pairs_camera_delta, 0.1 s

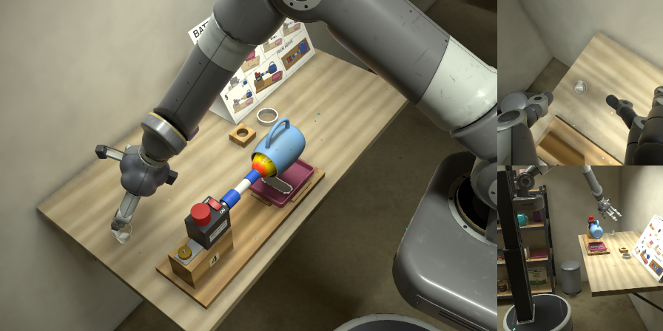R -271 74 1101, -46 52 72, 12 -77 63, 97, tips 0 -61 176, 30 125 157, 0 59 178, -30 125 157. Base. Camera 1056, -3 -64 -77

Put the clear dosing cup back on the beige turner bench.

done
